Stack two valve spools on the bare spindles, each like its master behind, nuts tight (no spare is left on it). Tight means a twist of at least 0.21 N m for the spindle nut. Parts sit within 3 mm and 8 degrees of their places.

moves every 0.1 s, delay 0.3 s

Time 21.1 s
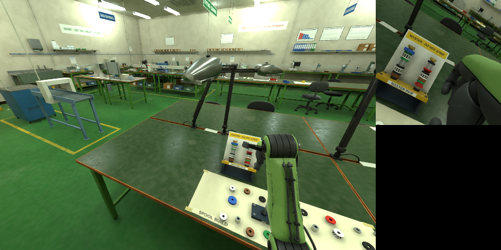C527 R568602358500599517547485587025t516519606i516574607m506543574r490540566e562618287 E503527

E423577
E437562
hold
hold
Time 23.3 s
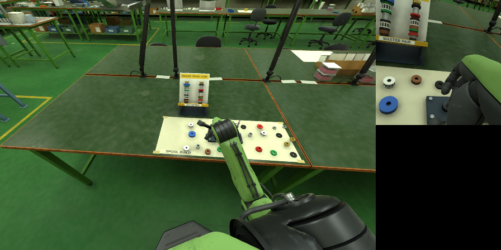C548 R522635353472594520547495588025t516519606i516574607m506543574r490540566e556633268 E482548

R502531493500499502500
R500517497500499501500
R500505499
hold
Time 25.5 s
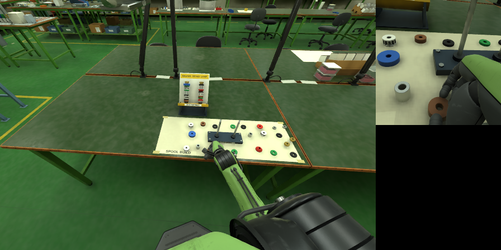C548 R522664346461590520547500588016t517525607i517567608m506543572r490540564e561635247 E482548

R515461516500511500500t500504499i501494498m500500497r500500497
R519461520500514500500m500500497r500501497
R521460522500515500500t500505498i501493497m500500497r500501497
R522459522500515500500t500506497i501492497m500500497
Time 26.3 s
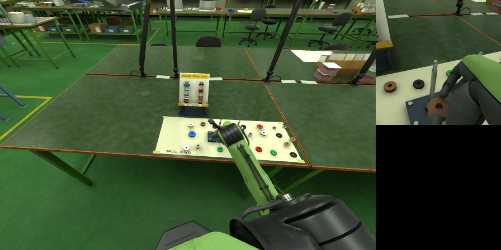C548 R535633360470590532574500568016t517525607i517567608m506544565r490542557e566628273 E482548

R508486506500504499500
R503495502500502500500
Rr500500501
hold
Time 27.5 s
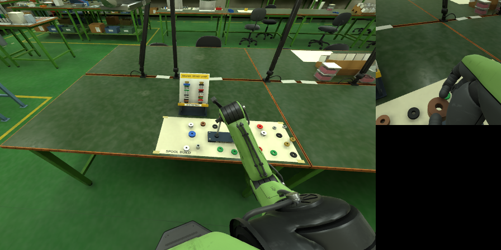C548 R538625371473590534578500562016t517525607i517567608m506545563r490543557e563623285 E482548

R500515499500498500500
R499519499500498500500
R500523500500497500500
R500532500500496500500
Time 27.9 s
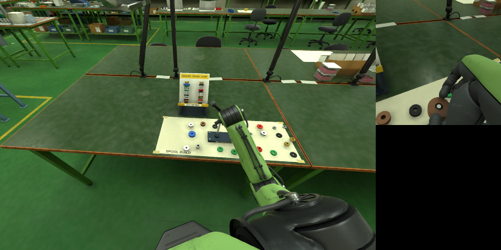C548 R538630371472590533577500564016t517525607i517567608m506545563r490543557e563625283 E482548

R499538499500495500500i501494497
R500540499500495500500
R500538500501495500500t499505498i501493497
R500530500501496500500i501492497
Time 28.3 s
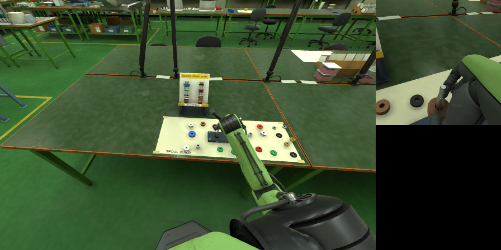C548 R538642371470590532573500568016t517525607i517567608m506545563r490543557e564627277 E482548

R500520500500497500500t500505498i501493497
R500511500t500502499i500498499
R500505500t500499500i500501500
Rt500498500i500502500
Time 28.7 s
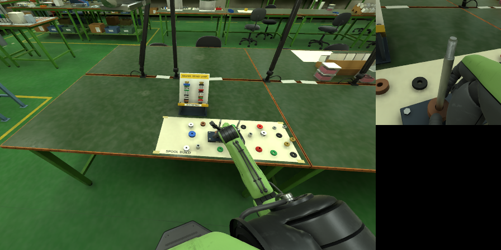C548 R538657371468590530568500573016t517525607i517567608m506545563r490543557e563630270 E482548

Rt500496500i500504500
Rt500495500i500505500
Rt499496500i499506500m500499505r500498504
Rm500500506r500497506
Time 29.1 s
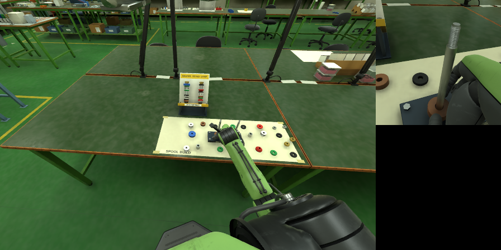C548 R538659371468590529568500574019t517523607i517569608m506545563r490543557e563630270 E482548

Rm500500506r500497507
R500491500500501500500m500500506r500499505
R500477500500503500500r500500503
R499463500500505500500m500500504r500500502
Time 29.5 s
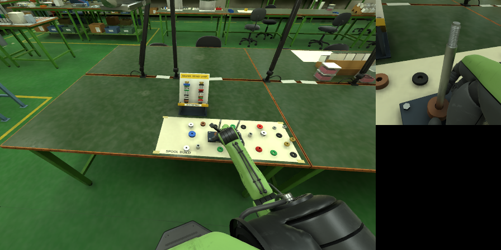C548 R538659371468590529568500573025t516519607i516575608m506544569r490540562e563630270 E482548

R498453500500506500500m500500502
R498448501500506500500r500500501
R499447501500507500500
R500454501497507500500
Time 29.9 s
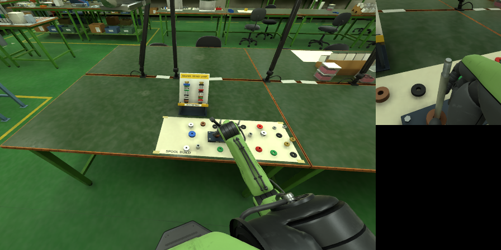C548 R537647371469590531572500570026t516519607i516575608m506544574r490540565e564629273 E482548

R500466502491507500500
R498479503486506500500
R498491504485503499500
R499499504486498497500
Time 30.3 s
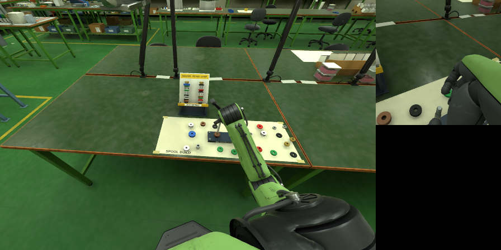C548 R538626372472591532579502562025t516519607i516575608m506544574r490540566e562624284 E482548

R499501503489491495500
R499502503492487494500
R498503503493485493500
R498503503492485493500
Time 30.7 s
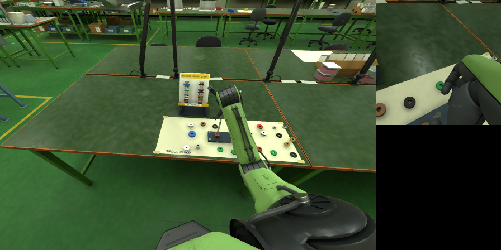C548 R537623372476597510578513561025t516519607i516575608m506544574r490540566e553618298 E482548

R498502503492485494500
R498503503492485494500
R499504503492485494500
R499504503492485495500
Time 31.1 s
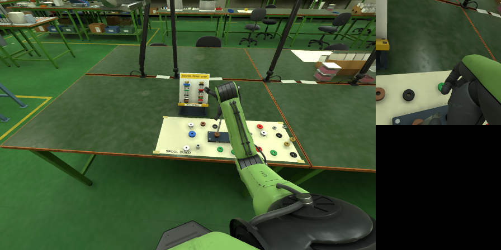C548 R537624373484599496566514574025t516519607i516575608m506544574r490540566e551617300 E482548

R498504503492485495500
R498505504491486496500
R497507504490487497500
R497510505490492499500
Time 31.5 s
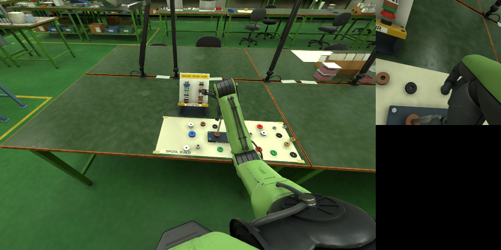C548 R536626374495598481548519585025t516519607i516575608m506544574r490540566e548614304 E482548

R498513505490502501500
R498514505493510503500
R498511505496515504500
R498509504499517503500
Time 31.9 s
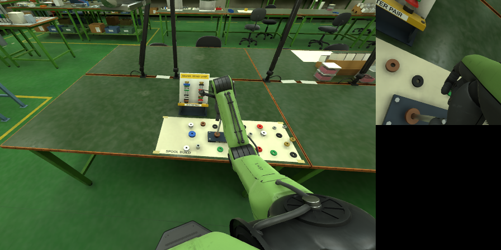C548 R536630375501593464538533587025t516519607i516575608m506544574r490540566e544610309 E482548

R499508503500518503500
R499509502500518502500
R499509503500518502500
R499510503500517502500
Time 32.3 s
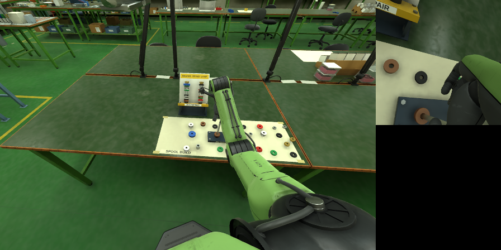C548 R534635377487592462556538574025t516519607i516575608m506544574r490540566e542608310 E482548

R499513502500514501500
R499518501500507501500
R499523501500500500500
R499520501501497500500
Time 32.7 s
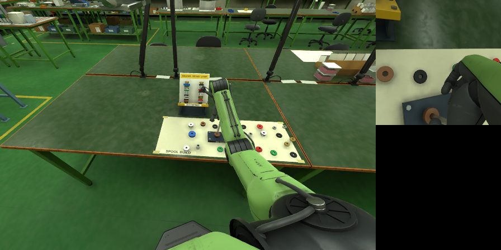C548 R533639378477591466570540559025t516519607i516575608m506544574r490540566e541608311 E482548

hold
hold
R500499500
hold
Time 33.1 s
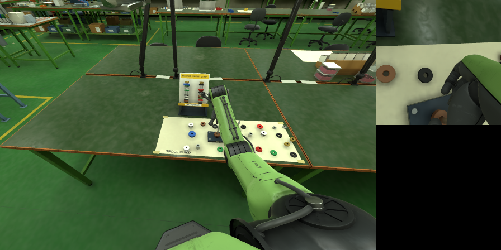C548 R533647379476591466570541558025t516519607i516575608m506544574r490540566e541610309 E482548

Rt504501501i500503501m500500501
R500500500t526515503i500518507m499499515r500499507
Rt546535496i502539506m498529545r498508533
Rt547554482i507557493m498582544r495549553
Rt525563469i507546485m499602515r492594532
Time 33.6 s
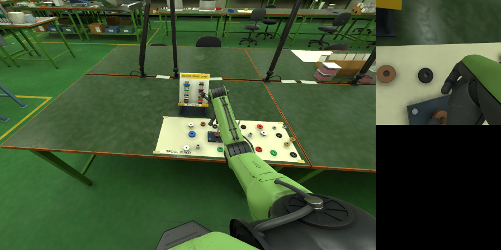C548 R533647379476591466570540559025t523521609i516580611m506543578r490540567e541610309 E482548

Rt498554468i508525486m500578487r493596498
Rt490532479i505509492r498561477
Rt493512491i504502498m500507494
Rt496498505i502494506m500480511r501495504
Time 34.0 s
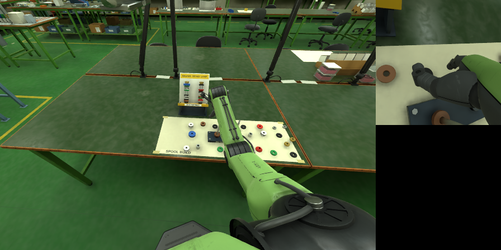C548 R533647379476591466570540559036t570588583i523638602m504640614r482624615e541610309 E482548

Rt492489514i502484514m501424514r504445523
Rt482483518i502479516m501397476r507402499
Rt476482514i502478514m501420443r507408456
Rt479490507r501447441
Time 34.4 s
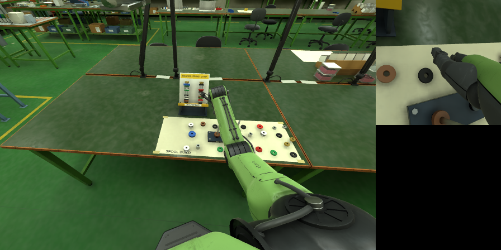C548 R533647379476591466570540559015t559597581i527634607m504620622r483629611e541610309 E482548

Rt487495502i500492504r500488459
Rt496497500i500496502m500501493r501500486
Rt499497500m500500497r501501494
R499504501500497500500
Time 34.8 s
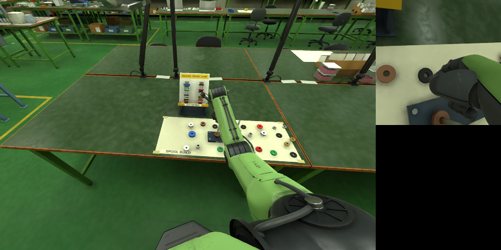C548 R533647379476591466570540559000t535581595i529613620m505540568r489537568e541610309 E482548

R498511503500492500500
R498517504500489500500
R498521503500490500500
R498518501500493500500
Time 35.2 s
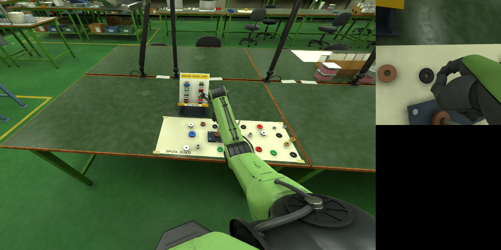C548 R533649380478591465567540563000t533578595i529610621m505540564r490538559e540610309 E482548

R497511499500496500500
R496505497500495500500
R493503495500493500500
R490503494500491500500
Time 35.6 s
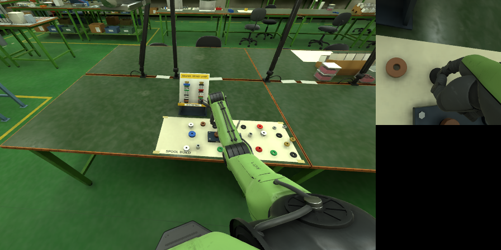C548 R532656380482591462559541569000t533578595i529610621m505540564r491538559e539611308 E482548

R488502493499490500500
R487502493499490500500i501497501
R487502493499490500500
R488502494499489500500i501496501
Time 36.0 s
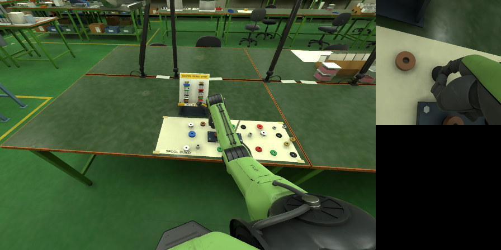C548 R530657378486591462552540576000t533578595i528612621m505540564r491538559e539613306 E482548

R488502494499489500500
R487502494499490500500i502497501
R487501494499490500500i502497501
R487501492499490500500
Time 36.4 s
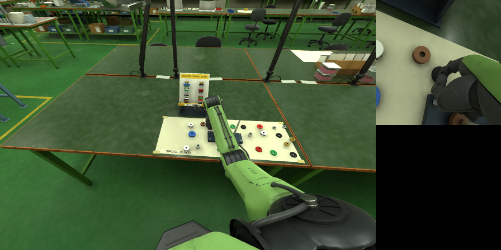C548 R526657376492591460540539583000t533578595i528610621m505540564r491538559e538616304 E482548

R487501489499490500500i501498501
R488501485499490500500i501498501
R488501480499489500500i501498501
R489501477499489500500i500499501
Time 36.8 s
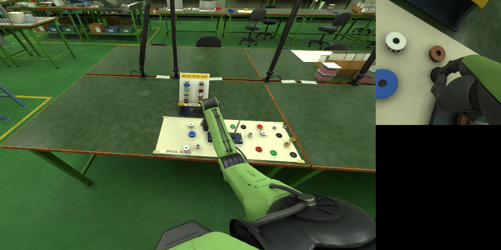C548 R521657372499591460525539588000t533578595i529609621m505540564r491538559e535619300 E482548

R490502476498490500500
R490502478498490500500
R491502479499490500500i500499500
R492502480499490500500i500498500
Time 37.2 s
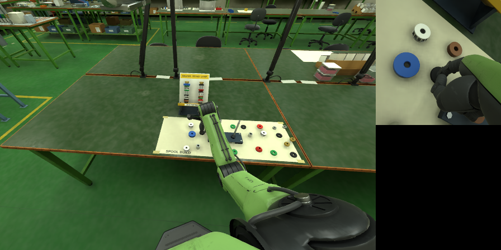C548 R517657363506591460511539591000t533578595i529611621m505540564r491538559e535624294 E482548

R492502482498490500500i501499500
R491501485498490500500i501497501
R491501488498490500500
R492501490499490500500
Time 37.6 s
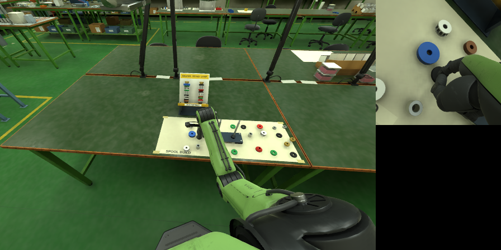C548 R514657355512592461498539592000t533578595i528611621m505540564r491538559e534628287 E482548

R492502491499490500500
R493499493499492500500
R496494496
R497489499500500501500
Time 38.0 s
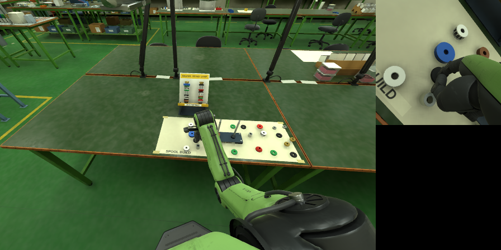C548 R511657351517591463484539591000t533578595i528610621m505540564r491538559e532630284 E482548

R495485500503504502500i500501500
R494486500506508505500i499502499
R493490501509511507500
R492493502510512508500
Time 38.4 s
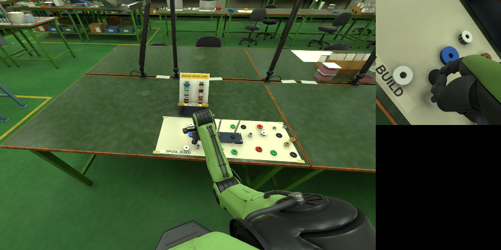C548 R510653350516592465483538591000t533578595i530608622m505540564r491538559e531630284 E482548

R493494502510512509500
R494493503510513509500
R495493504509513510500
R496494505509513510500
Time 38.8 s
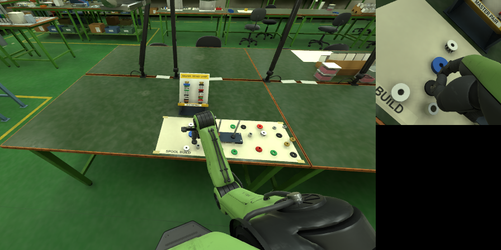C548 R506649351502597475494525597000t533578595i529610621m505540564r491538559e531631281 E482548

R497496505509513510500
R498498506509513511500
R500500508508513511500
R503505509508512510500
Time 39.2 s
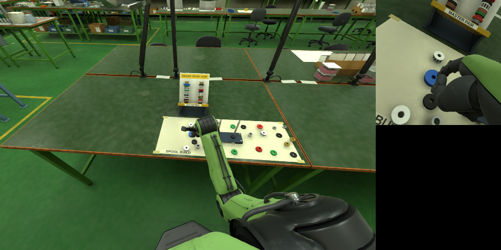C548 R504647353484598491511511599000t533578595i529610621m505540564r491538559e533633275 E482548

R506510510508512511500
R508515509506512510500
R509517507505509508500
R507513505503506505500
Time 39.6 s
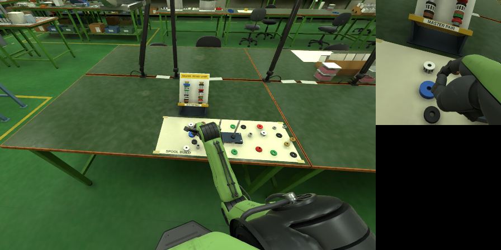C548 R504647358468594507528502596000t533578595i529610621m505540564r491538559e537635270 E482548

R504507502
hold
hold
hold
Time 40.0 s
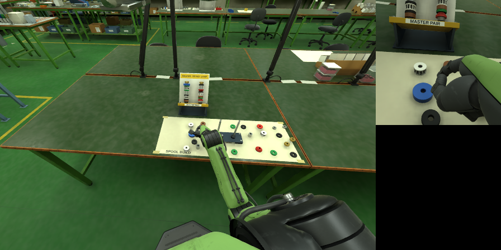C548 R506653361460590517540501592000t533578595i529610621m505540564r491538559e542636265 E482548

Rt500498502
Rt499484516i496499501m500500502r500500501
Rt494457529i491498502m501501505r500501503
Rt489431529i490496503m501503509r500501504
Rt486428514i492496502m501502507r500502506
Rt487448500i494497501m500502505
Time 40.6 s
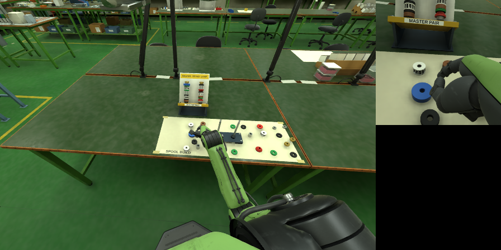C548 R506653361460590517540500592000t532563610i525610622m506540566r491538560e543636265 E482548

Rt492473495m500501503
hold
hold
R500508500t499512501i500492502
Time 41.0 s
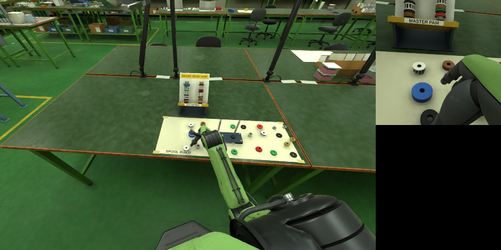C548 R506653361460590517540500592065t517494625i516606624m506543573r490540565e543636265 E482548

R500516500501499500500t500516501i500488502
R500518500t500514499i500489501
R501515500t500509494i500488495
R501509500500500500500t500511487i500489490
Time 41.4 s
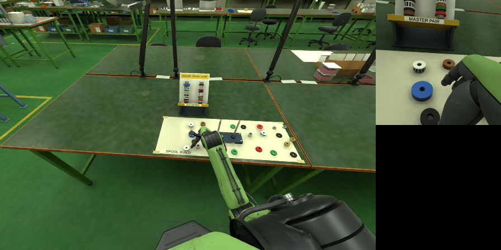C548 R507656361460590517539500592063t515494624i515601625m506543574r490540565e543636265 E482548

Rt501510484i501487483
Rt501510488i501490487
Rt499502498i500498499m500500499
Rt500501498i500499498m500501500
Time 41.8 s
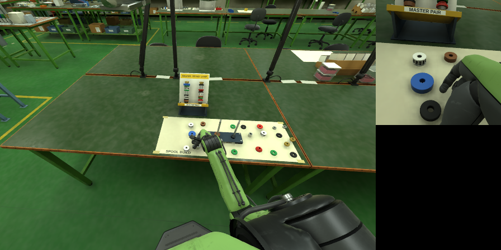C548 R507661361460590517539500592034t516513613i515582616m506543574r490540565e543637262 E482548

Rt500504498i500500499
Rt501509496i501494496m500500498r500501498
Rt500501499i500500498m500499500r500500501
R499501500t500500499i500500499r500500501
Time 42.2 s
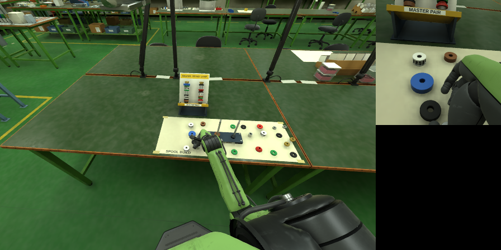C548 R507661361460590517539500592028t516517608i516577609m506544574r490540565e543637262 E482548

R497505502500499500500t500496501i500501500m500500501
R494508504t500498500i500499500
R494510505500498500500i500499500
R495509504t501504500i501496500
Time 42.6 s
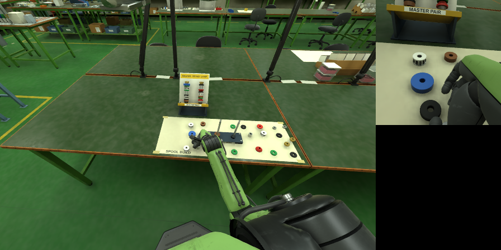C548 R506662361459590517538500592025t516520606i516576608m506543574r490540566e543637262 E482548

R496508503500499500500i501495500
R497506502i501495500
R499503501i500495500
Rt500501500i500495500
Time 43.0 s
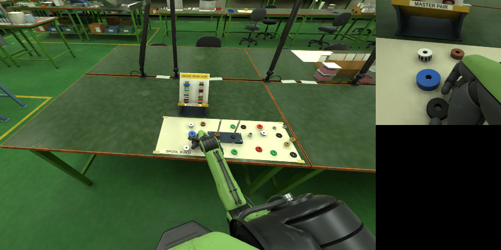C548 R504666363459590516536500593023t516520606i517574608m506543574r490540566e541637263 E482548

Rt500502500i500495500
Rt499500499i500499499
Rt500504499i501497498m500500498r500501498
R500499500t500507498i501494497m500500497r500500497
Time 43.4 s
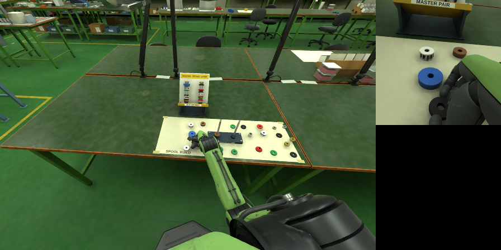C548 R504667363459590516536500593018t517523607i517568608m506543574r490540566e540637263 E482548

R500494500t501508498i501493497m500500497
R501487500t501509497i501491497m500500497r500500497
R503476500500502500500m500500497r500500497
R507466500500504500500t500506498i501493498m500500497
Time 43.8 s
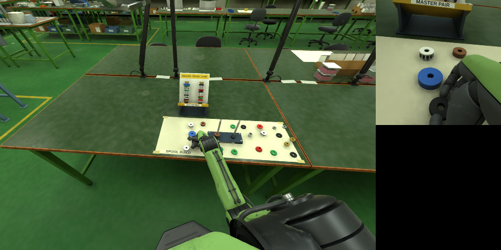C548 R504666363459590516536500593017t517524607i517568607m506544571r490540563e540637264 E482548

R514460501500506500500t500504498i501495498m500500497r500500497
R519457502500508500500i501494498m500500497
R521455502500510500500t500505498i501493498m500500497r500501497
R522455501499510500500t500506498i501492497m500500497
